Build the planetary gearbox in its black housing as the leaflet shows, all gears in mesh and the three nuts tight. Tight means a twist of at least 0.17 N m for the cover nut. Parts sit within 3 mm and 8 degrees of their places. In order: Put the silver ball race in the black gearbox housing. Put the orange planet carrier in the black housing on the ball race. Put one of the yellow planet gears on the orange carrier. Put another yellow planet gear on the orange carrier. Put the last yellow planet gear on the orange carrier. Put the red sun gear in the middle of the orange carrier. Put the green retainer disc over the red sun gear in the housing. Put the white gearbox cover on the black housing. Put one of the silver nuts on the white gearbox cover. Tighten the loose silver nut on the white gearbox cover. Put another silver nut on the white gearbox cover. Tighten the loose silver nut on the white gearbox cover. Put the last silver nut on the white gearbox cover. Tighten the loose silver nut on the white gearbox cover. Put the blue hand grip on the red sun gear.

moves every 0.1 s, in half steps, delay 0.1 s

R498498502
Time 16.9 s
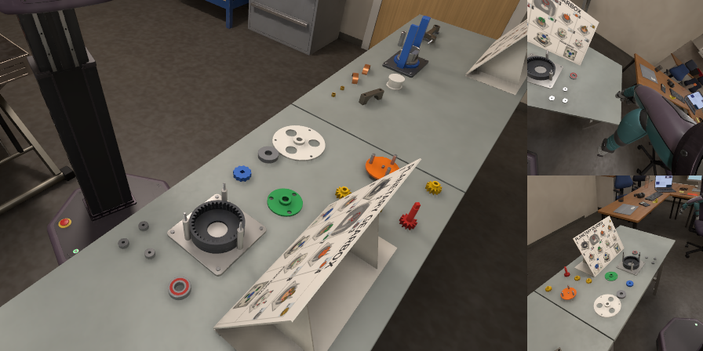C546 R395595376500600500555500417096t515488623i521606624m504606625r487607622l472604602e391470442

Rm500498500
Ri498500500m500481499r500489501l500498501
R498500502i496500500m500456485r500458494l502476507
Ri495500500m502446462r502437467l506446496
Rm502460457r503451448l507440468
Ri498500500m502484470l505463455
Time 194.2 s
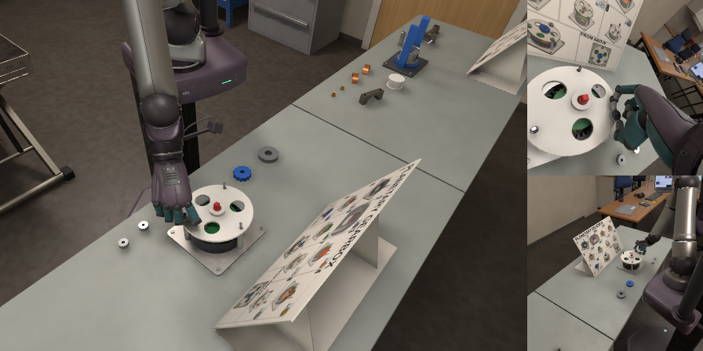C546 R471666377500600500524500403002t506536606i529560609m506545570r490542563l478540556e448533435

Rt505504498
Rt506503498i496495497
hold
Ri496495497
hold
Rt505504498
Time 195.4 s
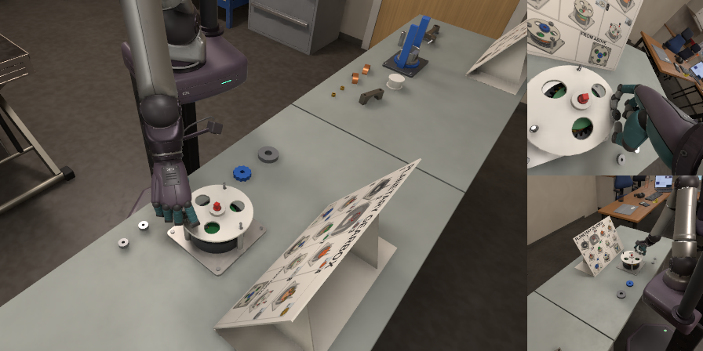C546 R470666377500600500524500403009t507531606i528565608m506545570r490542563l478540556e448533434

Rt508498500i492503500
Rt499500500i501500500
Rt501499500i499500500m500499502r500500501
Rt504497501i496501500m500499504r500500502l500500502
Ri494501500m500499504
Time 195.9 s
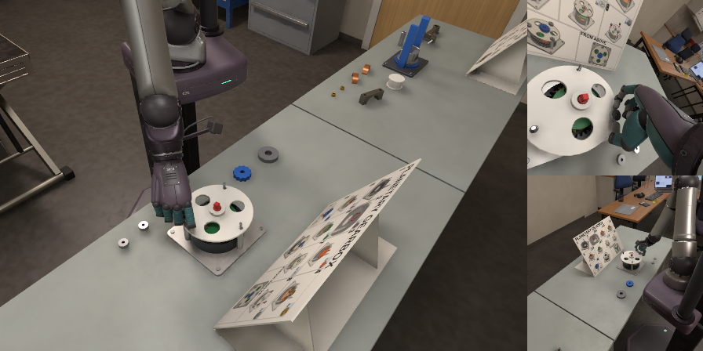C546 R470666377500600500524500403013t513528606i523567608m506544571r490542563l478540556e448533434

Rt504504501i497495500r500499502l501499503
Rt501505500i499495500
Ri500495500r500499501
Ri500500499
R498500502500506500500t500504497i501493496m500500499
R498500502500522500500t502513493i503484491m500500497r500500497l500500498
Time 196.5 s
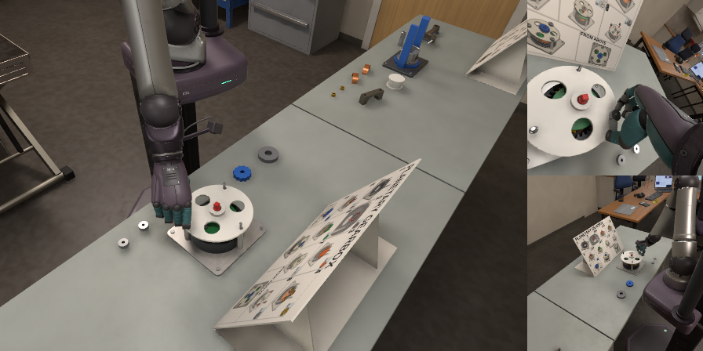C546 R470666377500600500524500403009t517530607i518565608m506544574r490540566l479539559e448533434

R498498502500536500500t503520488i505477486
R501498504500546500500t502520489i504479487m500500497r500500497l501500497
R499498504500550500500t503521489i504478487m500500497r500500497
R499498504500552500500t504522488i505477486m500500497r500500497l501501498
R499500504500552502500m500500497r500500497l500500498
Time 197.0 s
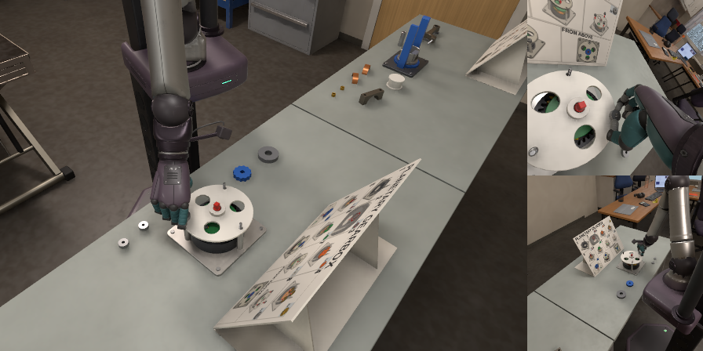C546 R470666377501600500501500400008t516531606i519564608m506544570r490540562l479539556e461532435

R499500504500552502500m500500497r500500497l500500498e617512526
R497500505500548502500
R497500505500536500500m500500497r500501498l500501498
R499500504500526500500
R499500504500518500500
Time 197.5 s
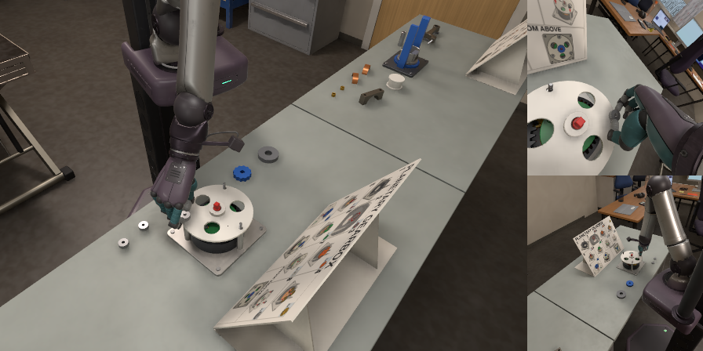C546 R470666377500600500467501406007t515532606i518563608m506544565r491540558l479540553e483534440

R501500504500514500500m500501498r499501498l500501499
R500500502500512500500
R501502504500514502500
R499504504500518502500
R499506504502524502500
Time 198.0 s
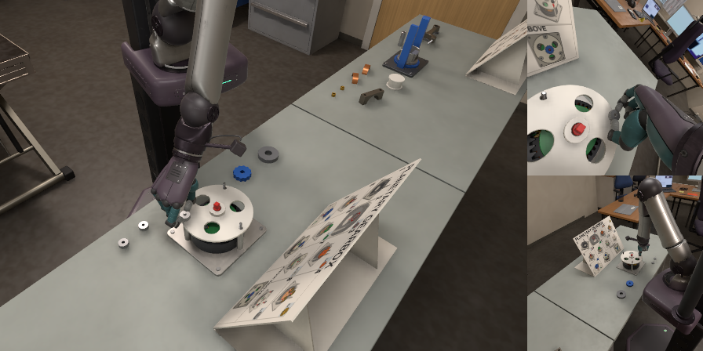C546 R470666377500600500457500410007t515532606i518563608m506545562r490542556l478541551e493537443

R500502502500522500500
R504500499498518500500
R506498499498514498500e594582547
R504498497498512500500
R504498497500512500500
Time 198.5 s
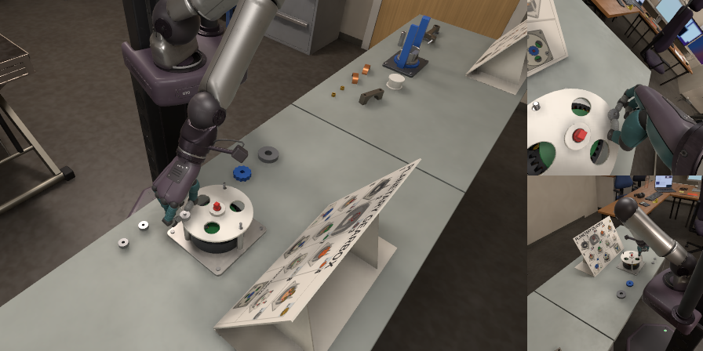C546 R470666378500600500444501417007t515532606i518563608m506545562r490542556l478541551e519553454

R504498499500512500500t507521487r500501500l500501499
R504498499500518500500
R504498499500524500500
R504498499500532500500
R504498499500536502500
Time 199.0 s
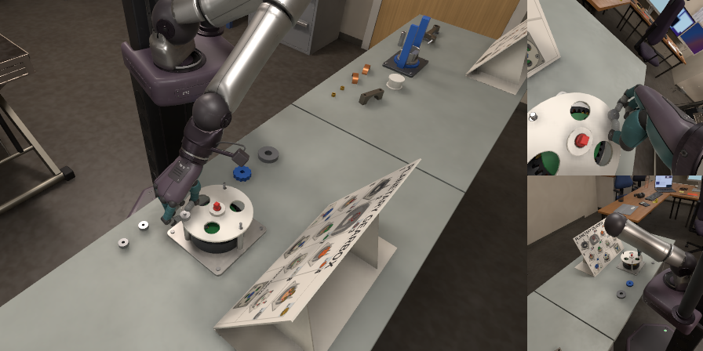C546 R470666378501600500435500424007t514532606i518563609m506545562r490543556l478542551e530566460

R502498500500532502500
R502498500500524502500
R502498500500518500500
R502498498500514500500
R502498498500514500500
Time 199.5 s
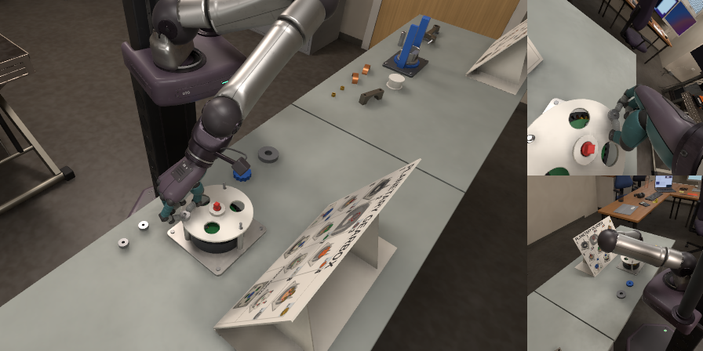C546 R470666378500600500422500438007t513532606i518563609m506545562r490543556l478542551e537580464

R502498498500514500500t510521486
R502498498500514502500
R504498497500512502500
R503498495500512500500
R503498495500512500500
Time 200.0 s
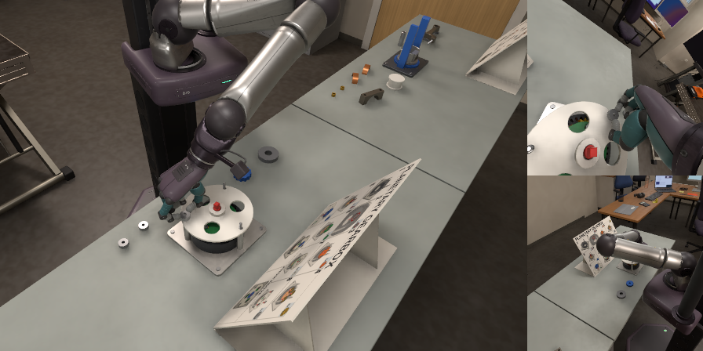C546 R470666378500600500416500445006t514533607i518563609m506545562r490543556l478542551e538585465

R503498495500512500500
R503498495500512500500
R503498495500510500500
hold
hold
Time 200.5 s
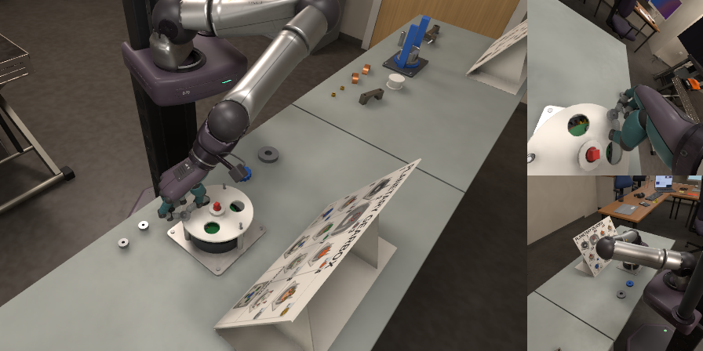C546 R470666378500600500412500452006t514533607i518562608m506545562r490543556l478542551e539588465

hold
R498500500
Rt510521486
hold
hold
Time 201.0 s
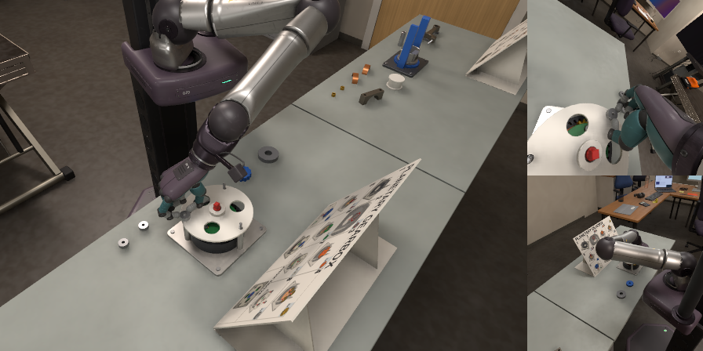C546 R470666379500600499412500453006t516533607i518562608m506545562r490543556l478542551e539588465

hold
Rt508519490i504483490
Rt503507497i501493497
Rt500499500i500501500
Rt500496500i500503500
Rt500494500i499505500
Rt500491500i499507499m500499505r500498503l500499501
Rt500494500i499506499m500498507r500498506l501498505
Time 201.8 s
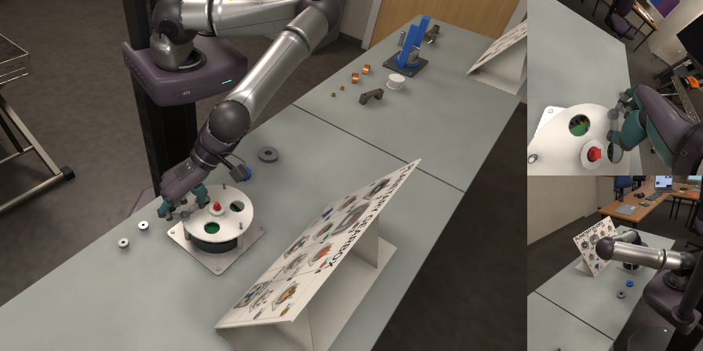C546 R471666378500600499412500453011t516529607i517566609m506545562r490543556l478542551e539588465

Rt501497500i500503499m500498508r500498506l500498504
Rm500500506r500500502l501498505
Ri500499500m500501504r500500502l501499504
Rm500501503r500500502l501499504
Rr500499503l500500502
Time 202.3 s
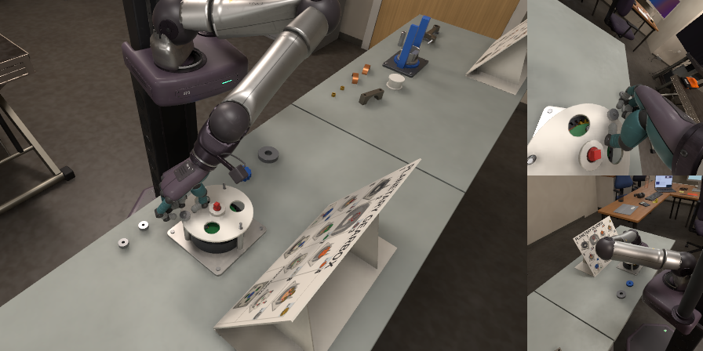C546 R470666378500600500412500453019t517524607i517571608m506543572r490540562l479539557e539588465

Rr500500502l500500501
Rr500500502
hold
hold
hold
R496500499
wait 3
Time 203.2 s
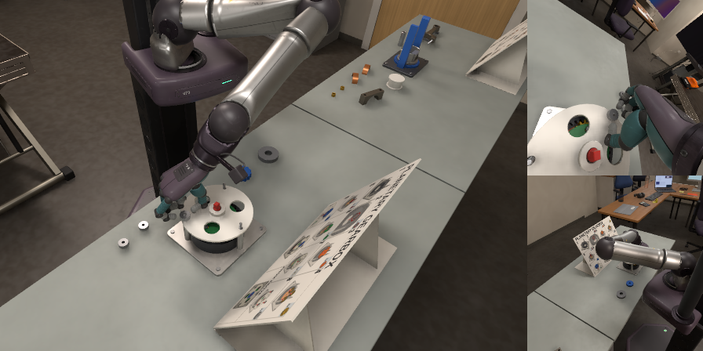C546 R470666378500600500412500453018t517524607i517570608m506544574r490540566l479539559e539588465

hold
R500500498500470500500
R501500496502440498500
R501500496502428500500e440354464
R499498496500440500500e434364461
